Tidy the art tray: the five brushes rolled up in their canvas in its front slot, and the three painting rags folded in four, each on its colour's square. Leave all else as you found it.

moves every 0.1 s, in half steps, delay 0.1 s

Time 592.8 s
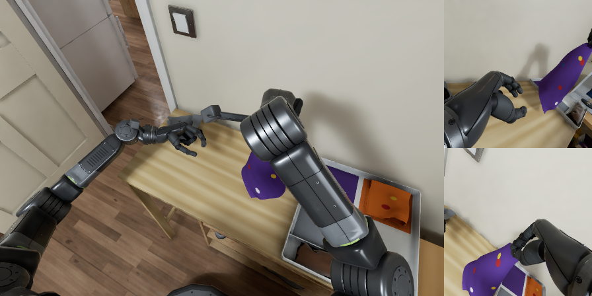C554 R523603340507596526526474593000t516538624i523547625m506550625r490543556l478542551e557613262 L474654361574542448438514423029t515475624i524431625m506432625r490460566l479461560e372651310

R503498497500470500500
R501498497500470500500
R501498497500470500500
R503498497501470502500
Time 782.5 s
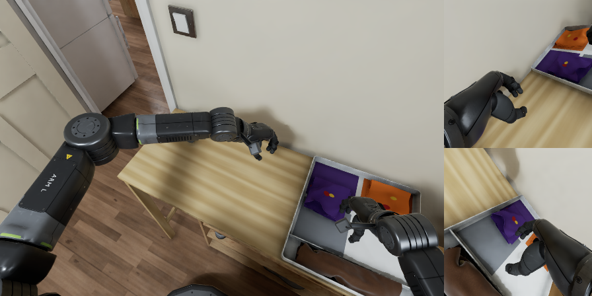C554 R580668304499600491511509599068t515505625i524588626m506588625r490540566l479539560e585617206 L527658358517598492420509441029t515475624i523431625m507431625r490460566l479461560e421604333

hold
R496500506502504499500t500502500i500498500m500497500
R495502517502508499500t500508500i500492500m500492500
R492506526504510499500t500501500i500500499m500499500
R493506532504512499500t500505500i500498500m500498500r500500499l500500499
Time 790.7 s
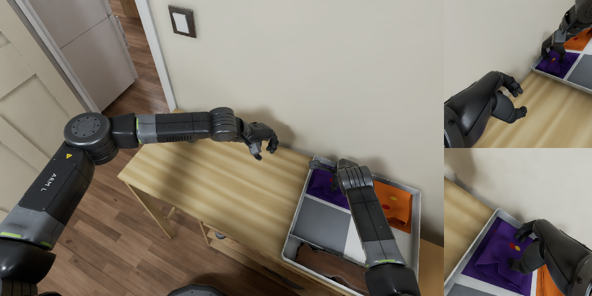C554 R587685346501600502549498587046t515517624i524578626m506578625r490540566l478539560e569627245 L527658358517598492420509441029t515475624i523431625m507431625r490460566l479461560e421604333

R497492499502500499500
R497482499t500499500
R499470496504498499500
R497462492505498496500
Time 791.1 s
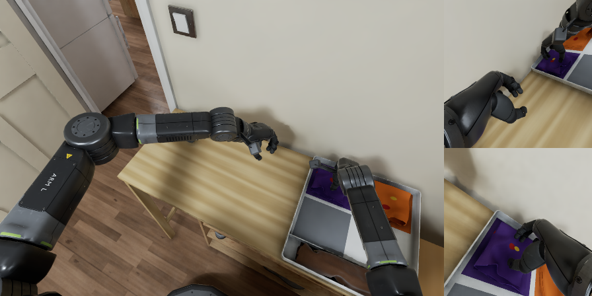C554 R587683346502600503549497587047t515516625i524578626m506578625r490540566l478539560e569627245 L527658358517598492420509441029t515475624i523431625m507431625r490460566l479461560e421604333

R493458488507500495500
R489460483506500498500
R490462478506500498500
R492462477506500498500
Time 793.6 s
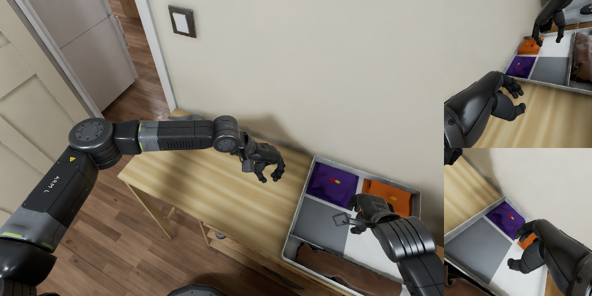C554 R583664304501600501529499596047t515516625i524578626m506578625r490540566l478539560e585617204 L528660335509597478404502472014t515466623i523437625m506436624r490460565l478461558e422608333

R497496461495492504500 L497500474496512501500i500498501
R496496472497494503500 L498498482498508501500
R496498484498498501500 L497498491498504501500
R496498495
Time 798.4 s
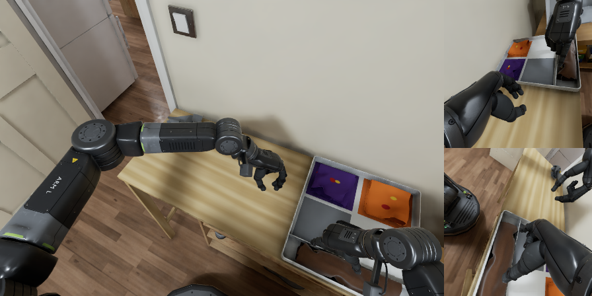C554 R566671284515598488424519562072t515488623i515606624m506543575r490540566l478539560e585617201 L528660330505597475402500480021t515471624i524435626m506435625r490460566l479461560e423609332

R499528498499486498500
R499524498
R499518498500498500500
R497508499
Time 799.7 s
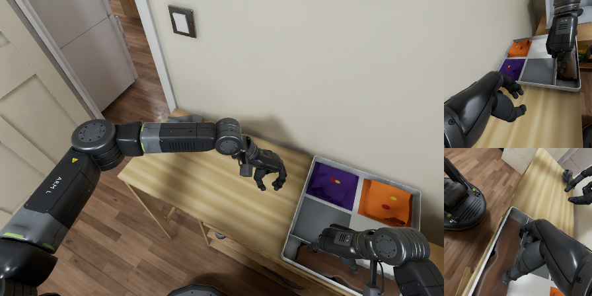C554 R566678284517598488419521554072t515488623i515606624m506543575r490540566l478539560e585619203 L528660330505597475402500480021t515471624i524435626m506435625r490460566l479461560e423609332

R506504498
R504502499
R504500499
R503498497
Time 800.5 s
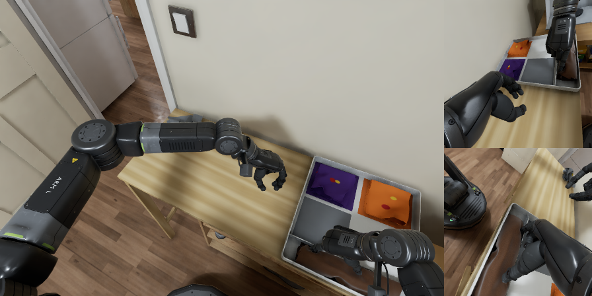C554 R569679283517598488419521554072t515488623i515606624m506543575r490540566l478539560e585620202 L528660329505597475402500480021t515471624i524435626m506435625r490460566l479461560e423609332

R503496497
R503498497
R503496497
R501496497
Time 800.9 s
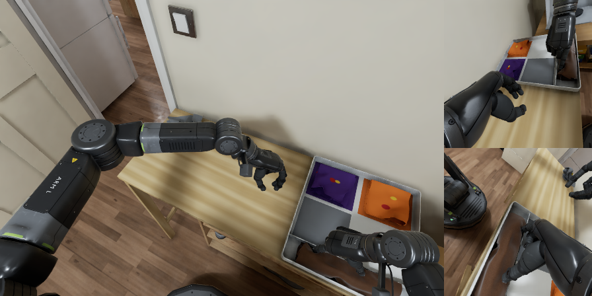C554 R571679283517598488419521554072t515488623i515606624m506543575r490540566l478539560e585619202 L528660330505597475402500480021t515471624i524435626m506435625r490460566l479461560e423609332

R501498497
hold
hold
hold
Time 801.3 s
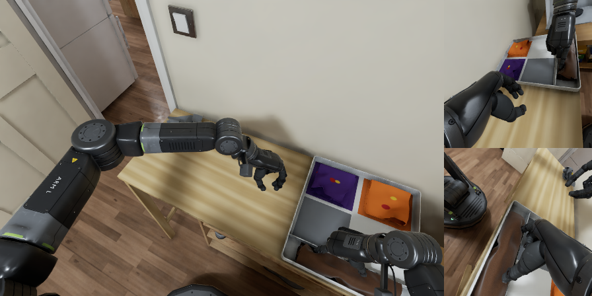C554 R571679282517598488419521554072t515488623i515606624m506543575r490540566l478539560e585618201 L528660329505597475402500480021t515471624i524435626m506435625r490460566l479461560e423609332

hold
hold
hold
hold
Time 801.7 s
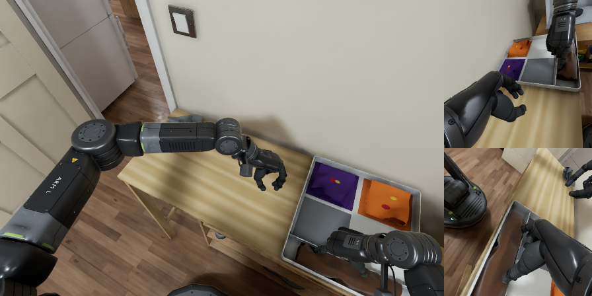C554 R571679282517598488419521554072t515488623i515606624m506543575r490540566l478539560e585618201 L528660329505597475402500480021t515471624i524435626m506435625r490460566l479461560e423609332

hold
hold
hold
hold
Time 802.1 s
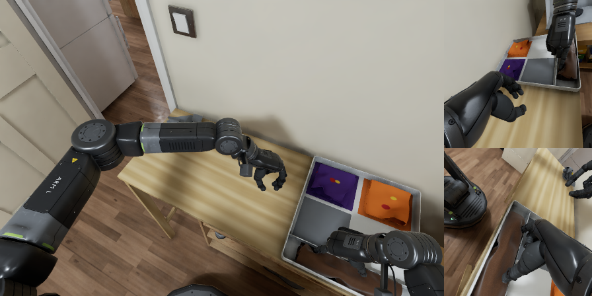C554 R571679282517598488419521554072t515488623i515606624m506543575r490540566l478539560e585618201 L528660329505597475402500480021t515471624i524435626m506435625r490460566l479461560e423609332

hold
hold
hold
hold
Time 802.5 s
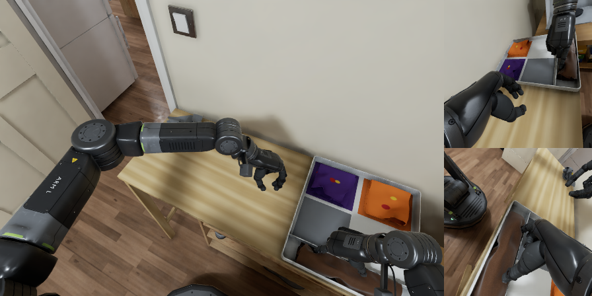C554 R571679282517598488419521554072t515488623i515606624m506543575r490540566l478539560e585618201 L528660329505597475402500480021t515471624i524435626m506435625r490460566l479461560e423609332

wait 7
R492484503502502499500
R489472506502504499500
R493468509502514499500
R497470510503524501500
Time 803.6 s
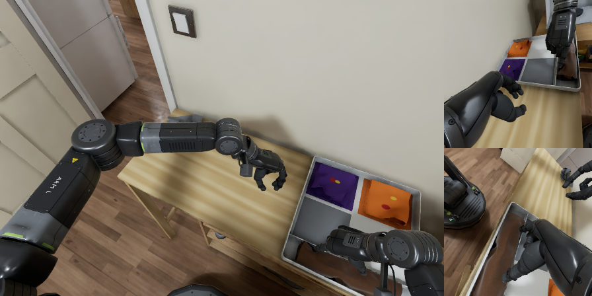C554 R570676283517598489419520556072t515488623i515606624m506543575r490540566l478539560e585618201 L528660329505597475402500480021t515471624i524435626m506435625r490460566l479461560e423609332

R499470509503528503500
R499472509504530505500
R499472509504530505500
R498472507503530503500
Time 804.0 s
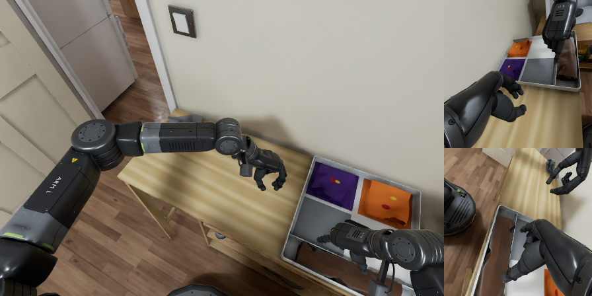C554 R570670285513598488432517571072t515488623i515606624m506543575r490540566l478539560e585616199 L528660330505597475402500480021t515471624i524435626m506435625r490460566l479461560e423609332

R500474506503530503500
R501478508505530502500
R504484511504530501500
R505490513504530501500
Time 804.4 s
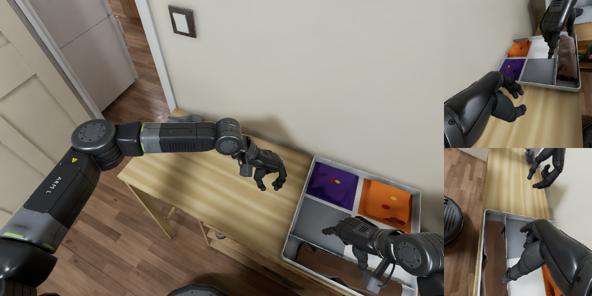C554 R571665287507599489449514585072t515488623i515606624m506543575r490540566l478539560e586615197 L528660329505597475402500480021t515471624i524435626m506435625r490460566l479461560e423609332

R505492513504530501500
R504494511504530501500
R505494513504530501500
R505494513504530501500e501492502
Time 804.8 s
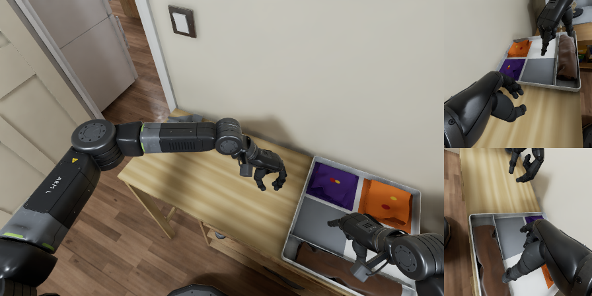C554 R572664290504599490470511595072t515488623i515606624m506543575r490540566l478539560e586614196 L528660330505597475402500480021t515471624i524435626m506435625r490460566l479461560e423609332

R503492514504530501500
R505492513504528501500
R504496511504526501500
R503496509504524501500
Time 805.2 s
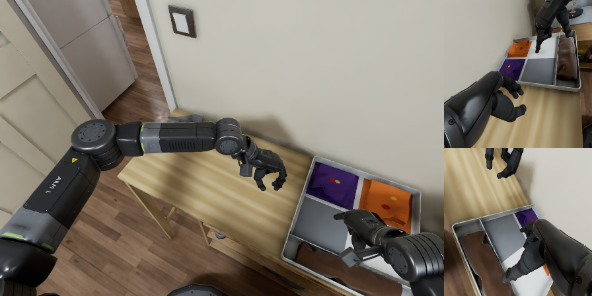C554 R573663293501600493491508599072t515488623i515606624m506543575r490540566l478539560e586613196 L528660330505597475402500480021t515471624i524435626m506435625r490460566l479461560e423609332

R500494506502520499500
R498494505502514499500
hold
hold
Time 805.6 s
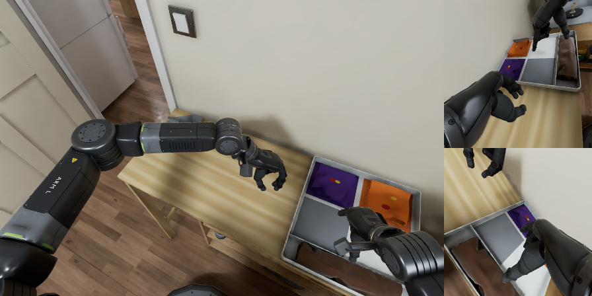C554 R574662295500600495506505600072t515488623i515606624m506543575r490540566l478539560e586614196 L528660329505597475402500480021t515471624i524435626m506435625r490460566l479461560e423609332

R497498499500500500500
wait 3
Ri501500500
Ri503500500m500501511
Ri506501500m499511531
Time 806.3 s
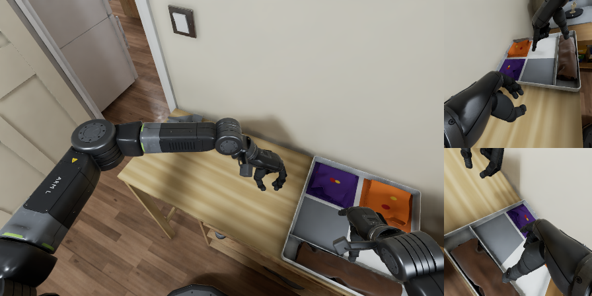C554 R574663295500600495507505600071t515488623i516605624m506543575r490540566l478539560e586614196 L528660329505597475402500480021t515471624i524435626m506435625r490460566l479461560e423609332

Ri507502500m499540547
Ri506503499m501559537
Rm501551518
Rm501524504
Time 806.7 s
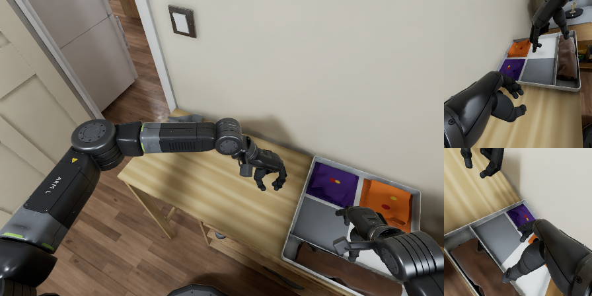C554 R574663295500600495507505600094t515488623i523605625m505589625r490540566l478539560e586614196 L528660329505597475402500480021t515471624i524435626m506435625r490460566l479461560e423609332

Ri500501500m500510500
hold
hold
hold
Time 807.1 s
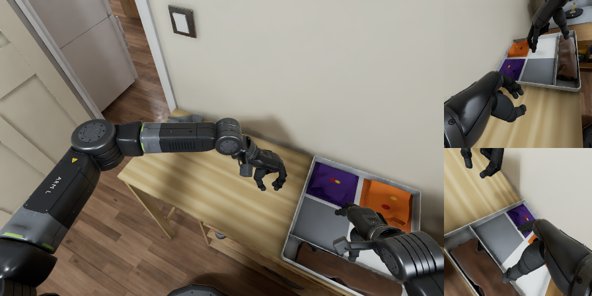C554 R574663295500600495507505600096t515488623i524606624m506606626r490540566l478539560e586614196 L528660329505597475402500480021t515471624i524435626m506435625r490460566l479461560e423609332

R486496507t500510501i500495501m500495499 L484498510502492499500t500505500i500495500m500495500
R473496518502498499500t500516501i500489501m500489499 L470496522502484499500
R458494530502496499500t500515501i500488501m500489500 L455494533503474497500
R449494535502496499500t500513500i500488500m500487500 L446492539503468497500
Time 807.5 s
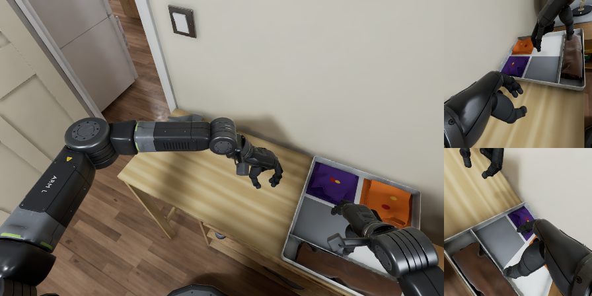C554 R571662298500600496506504600083t515499624i524597626m506599625r490540566l478539560e586614199 L524660333508597477404501472029t515475624i524431626m506431625r490460566l479461560e420608333

R448492538504496501500t500513500i500489500m500488500 L441492543504466499500
R449492535504496501500t500514500i500489500m500488500 L439494543504466499500e442482504
R449494535504496499500t500514500i500489500m500488500e495504546 L442496544506466498500e445484501
R448494538504496499500t500511500i500489500m500488500 L444496544504468499500e451490499
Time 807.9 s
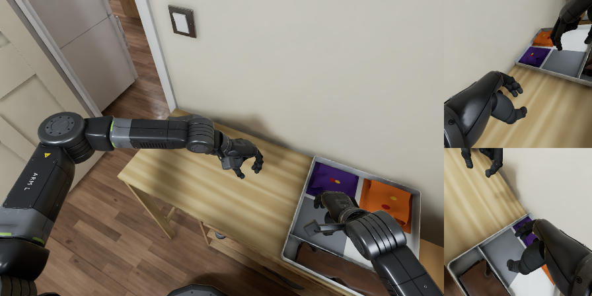C554 R560661306500600498503502600053t515515624i524583626m506584625r490540566l478539560e585617208 L512659343515597482414504448030t515476624i524430626m506430626r490460566l479461560e407604334

R448492540504496501500t500509500i500488500m500488500 L444494544504468499500e454494497
R450494537503496501500t500497500i500495500m500495500 L444498544504466499500e452498496
R450492537502496499500t500503499i500497499m500498499l501500499 L444496544504466499500
R449492535504496499500t499500500i500497500m500498500l501500500 L445494541504466499500
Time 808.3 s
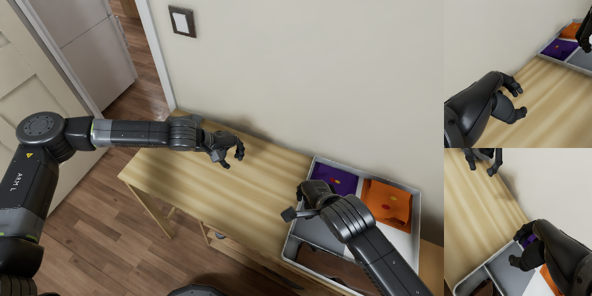C554 R549660315500600500500500600035t515522624i524572626m506572625r490540566l478539560e583618218 L500659353520597490430507429030t515476624i524430626m506430626r490460566l479461560e396603334

R448492534504496501500t500503500i500495500m500496500 L445494541506466500500
R450494533504496501500t500503500 L443498542507466502500
R451492535504496501500t500501500i500499500m501500500 L444500544507466502500
R449494535504496501500t500506499i500498499m500498499r500500499l500500499 L442504546506466504500e479498495
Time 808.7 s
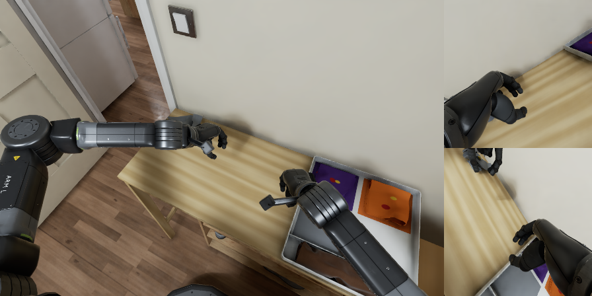C554 R538659323500600503497497600028t515525624i524567625m506569625r490540566l479539559e580619228 L488658363521598499450510414030t515476624i524430626m506430626r490460566l479461560e387604332

R450494537t500499500i500499500m501500500r500500501l500499500 L442504546506468506500e483494495
R450496539502496499500t500503500i500497500m500498500r500500499l500500499 L442502546508466505500e483498495
R450496539504494501500t501506498i500496499m500496499r500500497l500500498 L444502544508466504500e483502495
R450496537504496501500t500500501i500501500m499500500r500500501l500500501 L443502542508468504500
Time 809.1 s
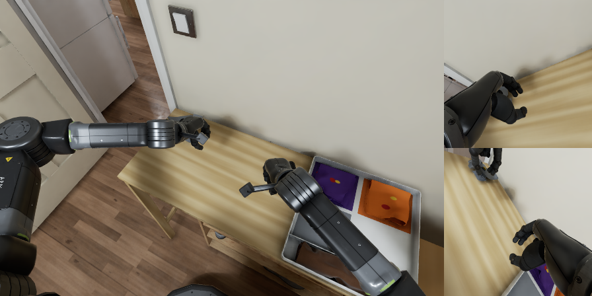C554 R527659331500600504494496600024t515527624i524566625m507568625r490540565l479539559e575620239 L475659373517598509473514405030t515476624i524430626m506430626r490460566l479461560e383603331

R449494535504496501500m500500501r500500502l500500501 L444502544508466505500
R450494533504496501500r500500502 L447502542506466506500
R456494531504496501500t500498500e473498537 L450500539506470506500
R461494529e474492535 L457500533506474504500
